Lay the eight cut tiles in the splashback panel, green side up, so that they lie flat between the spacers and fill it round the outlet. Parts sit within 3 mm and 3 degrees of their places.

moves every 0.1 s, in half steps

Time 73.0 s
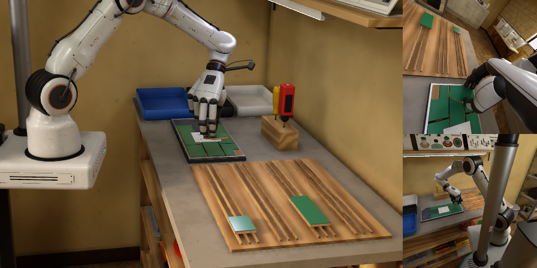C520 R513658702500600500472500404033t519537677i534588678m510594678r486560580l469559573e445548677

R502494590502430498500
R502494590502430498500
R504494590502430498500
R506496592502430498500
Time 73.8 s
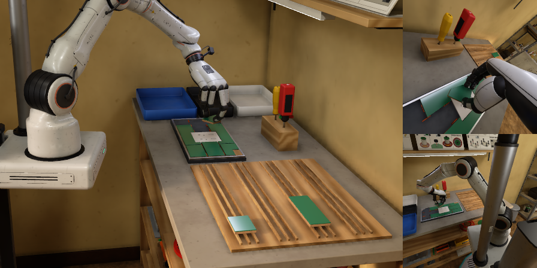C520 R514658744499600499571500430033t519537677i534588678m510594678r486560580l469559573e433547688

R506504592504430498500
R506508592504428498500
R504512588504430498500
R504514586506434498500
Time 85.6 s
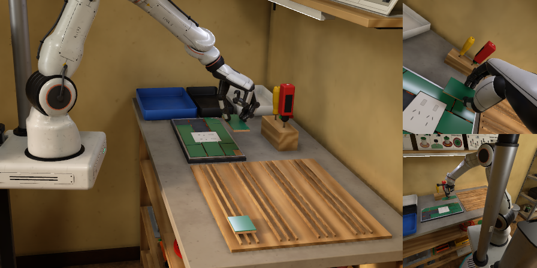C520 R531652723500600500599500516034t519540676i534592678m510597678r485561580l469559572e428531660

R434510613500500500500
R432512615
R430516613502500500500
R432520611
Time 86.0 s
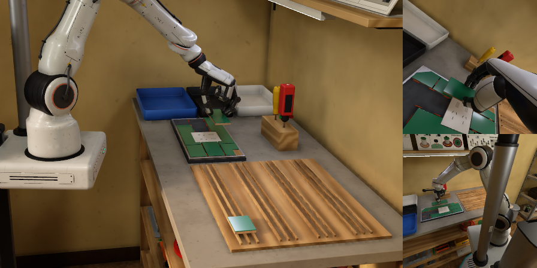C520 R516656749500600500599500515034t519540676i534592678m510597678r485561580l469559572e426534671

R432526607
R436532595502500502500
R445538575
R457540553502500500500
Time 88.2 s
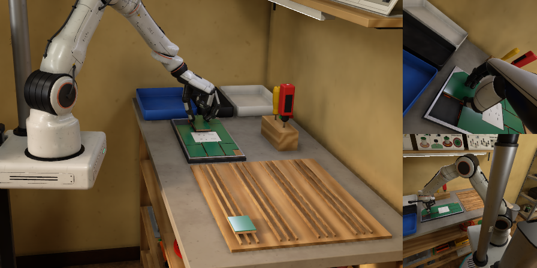C520 R502670770500600501599500515034t519540676i534592678m510597678r485561580l469559572e426544688

R500502498
R500502498
hold
R500498498
hold
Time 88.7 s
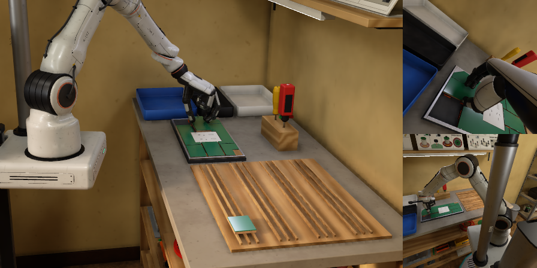C520 R502671770500600501599500515034t519540676i534592678m510597678r485561580l469559572e426544688

hold
hold
R496502498
R496504498
R496504498
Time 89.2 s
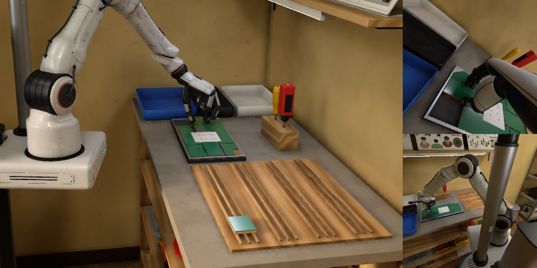C520 R502671770500600501599500515034t519540676i534592678m510597678r485561580l469559572e426544688

hold
hold
hold
R496500498498502502500
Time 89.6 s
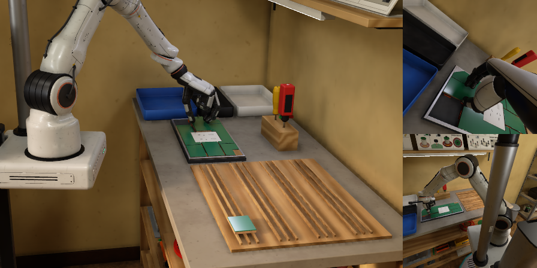C520 R502671770500600501599500514034t519540676i534592678m510597678r485561580l469559572e426544688

R496496498
R498496498500502500500
R500498498
R500502498
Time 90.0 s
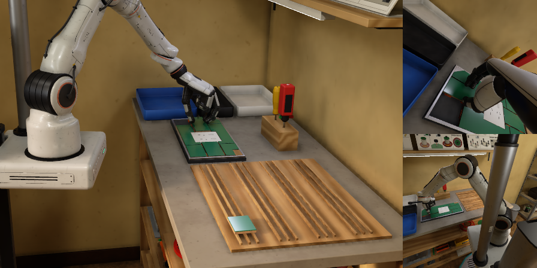C520 R501672770500600500599500513034t519540676i534592678m510597678r485561580l469559572e426545689

R498504498
R498502498
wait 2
Rt503517496i499493498m499491497r500500501l500500501
Rt503509498i499497499m499494498r501497504l500500503
Rt502500500i500502500m499498499r500499507l502496507
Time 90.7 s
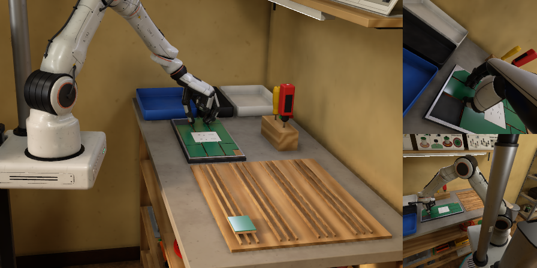C520 R501672770500600500599500513034t519540676i534592678m509597678r486560581l468559574e427545689

Rt502497500i500504500m500499500r500498508l502496510
hold
Rt502497500l500500505
R498490498t501499500m500498499r500500503l500500502
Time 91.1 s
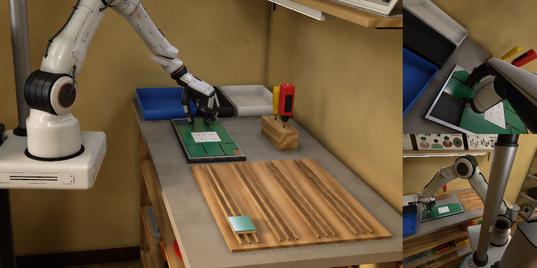C520 R501672770500600500599500513038t521537676i534595678m509597678r486558589l470555583e427545689

R498476496r500500503
R498454486t499500500r500500503
R499436468m499500500r500499502
R503430440m500501500r500499502
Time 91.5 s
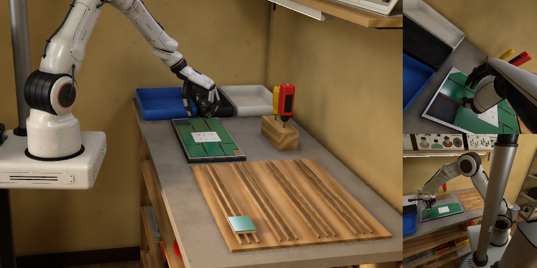C520 R501664767500600500599500513038t521537676i534596678m509595677r486558592l469555584e424540684

R508438408
R512448386500498502500
R514458376
R516468374
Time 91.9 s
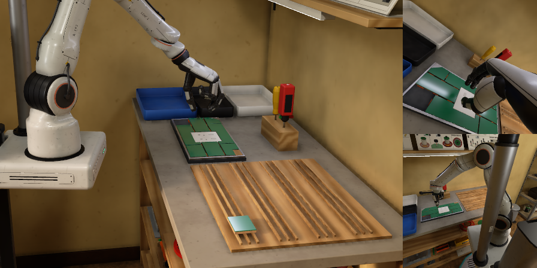C520 R504652744500600501599500514038t521537676i534596678m509596677r486557594l470555584e418530666

R518476372498498500500
R520480368
R518480374
R518480378498500502500
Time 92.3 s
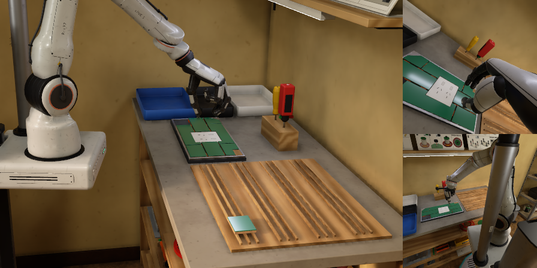C520 R508647717500600501599500516038t521537676i534596678m509596677r486557594l470555584e410525650

R520480374
R520486374
R518490374498500500500
R516494382498498500500
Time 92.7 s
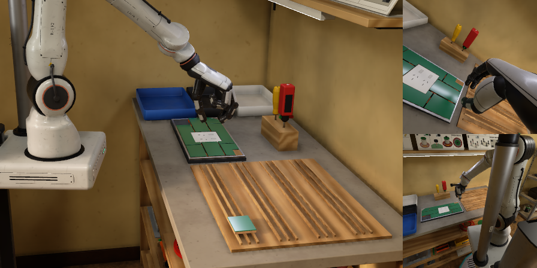C520 R513644689499600501599501516038t521537676i534596678m509596677r486557594l470555584e402523642

R516496394
R514498402
R516496406
R516498406
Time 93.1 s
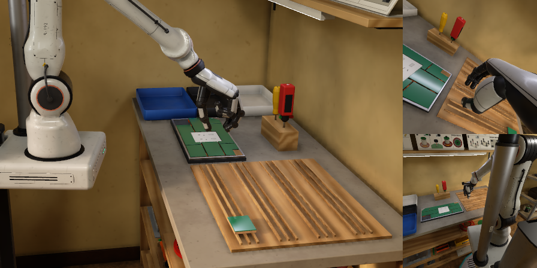C520 R516644668499600502599501517038t521537676i534596678m509596677r486557594l470555584e399523640

R516502404496498500500
R514504404
R514504398
R512508386
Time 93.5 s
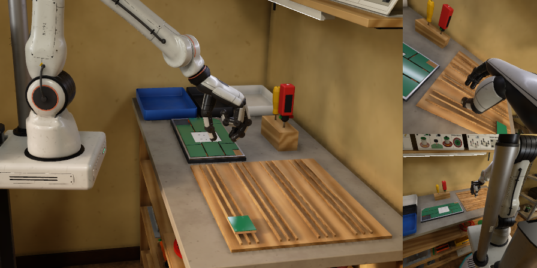C520 R520644646499600501598501518038t521537676i534596678m509596677r486557594l470555584e402523639

R512512378498498500500
R516512378
R518514376498498500500
R518516376
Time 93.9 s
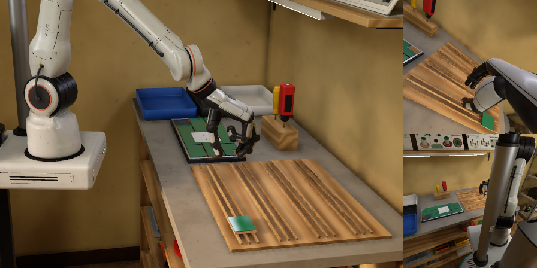C520 R524647620499600501598501519038t521537676i534596678m509596677r486557594l470555584e412524634

R518520376
R516524378498500500500
R516530380
R516538382498498500500
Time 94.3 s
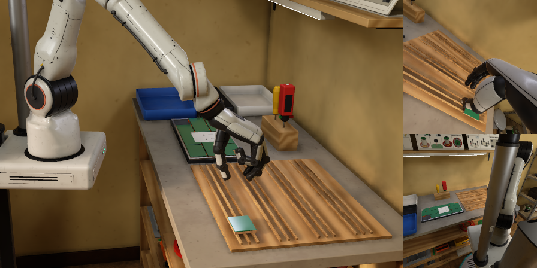C520 R528652593499600501598501520038t521537676i534596678m509596677r486557594l470555584e424529623

R514544396
R511548420
R505546448
R502536474
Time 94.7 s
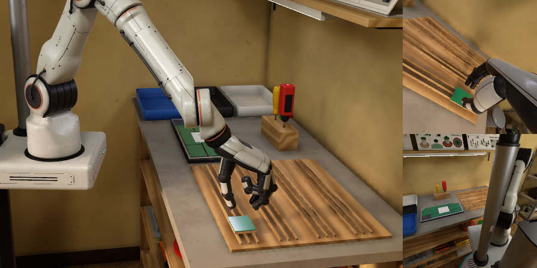C520 R531663574498600502598502521038t521537676i534596678m509596677r486557594l470555584e434537610

R500522492
R498510500
hold
hold
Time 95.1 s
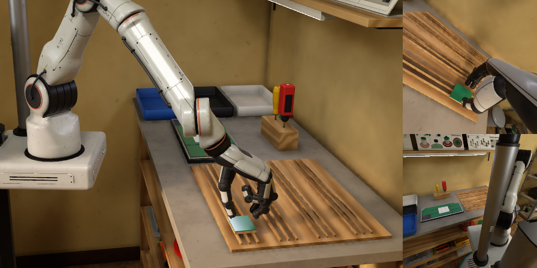C520 R531666573499600501598501521038t521537676i534596678m509596677r486557594l470555584e436538609

hold
hold
R498498504
R498498506
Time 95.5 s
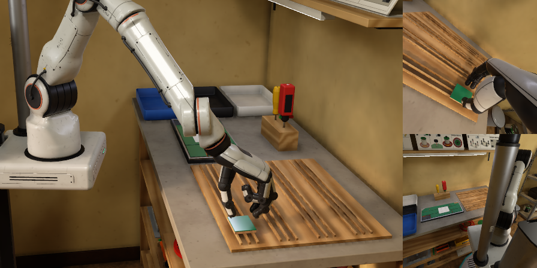C520 R531666573499600501598501521038t521537676i534596678m509596677r486557594l470555584e435538609

hold
hold
R496508500t500499500i500502500m500502500
R494518500t500497500i500503500m500503500
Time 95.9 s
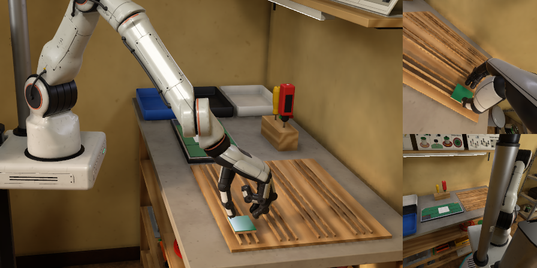C520 R531668573499600500598501521039t521536676i534597678m509597677r486557594l470555584e436538609

R494520500
R498514500i500501500
R498512500
R500508500
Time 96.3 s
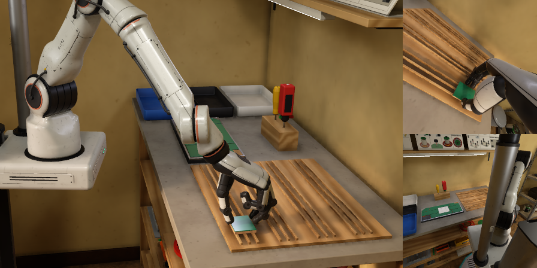C520 R530671573499600501598501521044t521534676i534599678m509599678r486557594l470555584e437539608

hold
R498498502
hold
hold
Rt500503500i500497500m500498500
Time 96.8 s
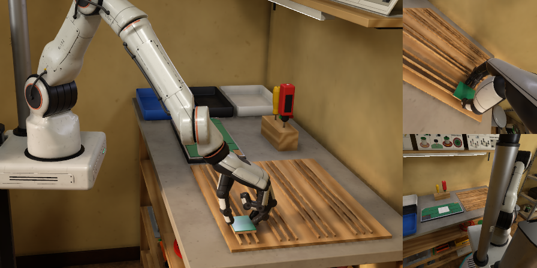C520 R530672573499600501598501521044t521534676i534599678m509599678r486557594l470555584e437539608

Rt500505500i500495500m500496500
Ri500495500
Rt500504500i500495500m500496500
Rt500504500i500495500m500501500
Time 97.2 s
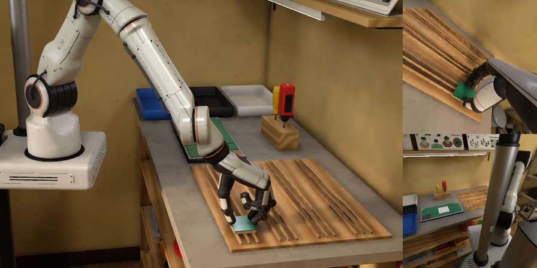C520 R530671573499600501598501521035t521538677i534593678m509596678r486557594l470555584e437539608

Rt500499500i500495500
Rt500501500i500499500m500499500
Rt501507498i499497499m499495499r500500498l501500499
Rt502515497i499494498m499492498r500500496l501501496
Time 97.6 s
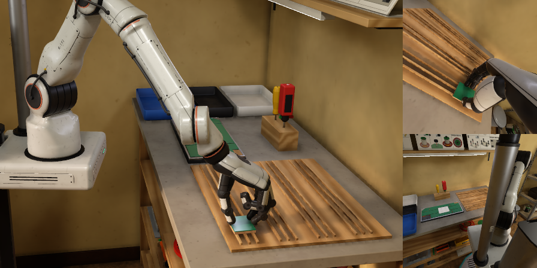C520 R530671573499600501598501521034t521538677i534591678m509595678r486557593l470555584e437539608

R498496500t502519495i499492497m499492497r500500496
R500482502r500500496l501501496
R498462506r500500496l501501496
R494440524r500501496
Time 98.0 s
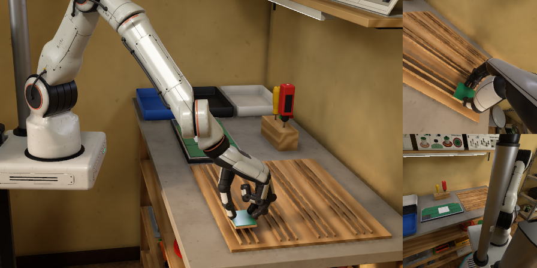C520 R530666574499600500598501521034t520539677i534591678m509596678r486557587l470557578e435538609

R489432546m500491497r500501496l500501497
R481432580r500501496l500501497
R476436610
R474450624500502500500r499501496l500501497
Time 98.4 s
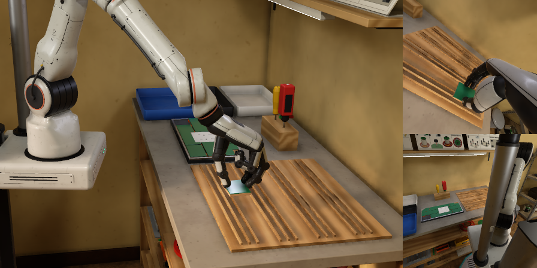C520 R526652593499600500598501520034t519539677i534591678m509596678r486558583l470558575e424529622

R474460628
R474468632
R474474628502500502500r500502498l500501499
R472482629
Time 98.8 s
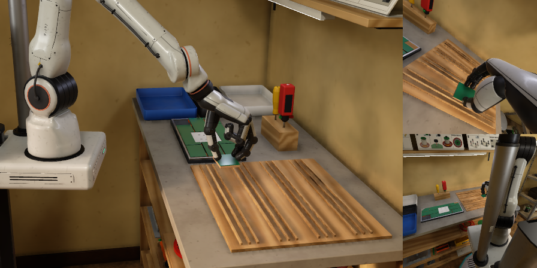C520 R521646622499600500598501519034t520539677i534591678m509596678r486559580l469559573e409524635

R472486631
R474488624502502500500
R474490618
R476492606
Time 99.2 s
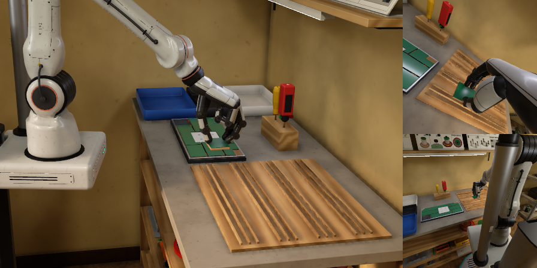C520 R515644648500600499598501518034t520539677i534591678m509596678r486560580l469560572e397523639

R476492596
R478494588
R480494590
R480496590504502502500
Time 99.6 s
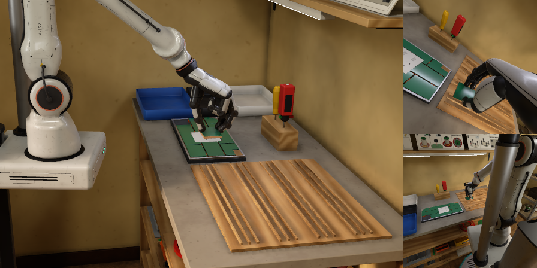C520 R510643668500600499598501518034t520539677i534591678m509596678r486560580l469560572e393523638

R480498590
R480498594
R478500598502502500500
R472504613
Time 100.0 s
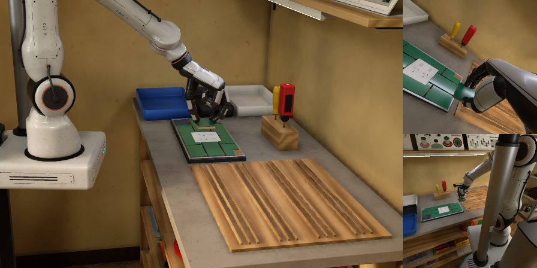C520 R505643689499600499599501516034t520539677i534591678m509596678r486560580l469560572e395523638

R468508629
R470510635
R470512631
R470514629504502500500
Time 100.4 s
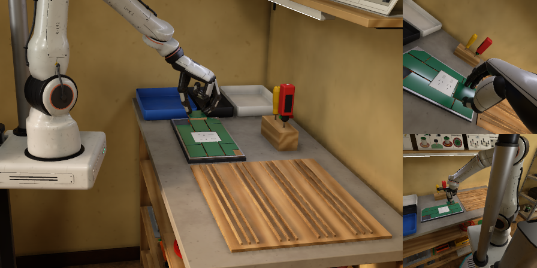C520 R499645719500600499599500515034t520539677i534591678m509596678r486560580l469560572e404524646

R470516631
R470518633
R472522625502500502500
R470528627
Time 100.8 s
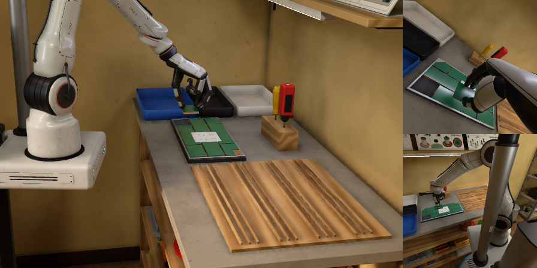C520 R492650748500600500599501514034t520539677i534591678m509596678r486560580l469560572e412528662

R470536625502500500500
R472544615
R474552600504502500500
R483556568
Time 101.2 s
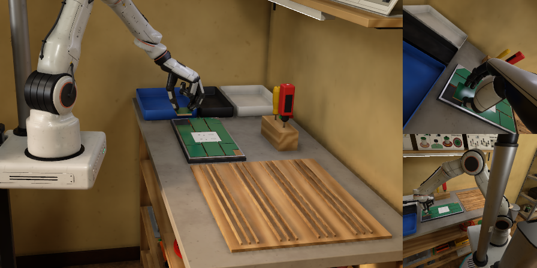C520 R486661772500600499599500513034t520539677i534591678m509596678r486560580l469560572e417537682

R491554542
R498542516
R500526502
R502512496
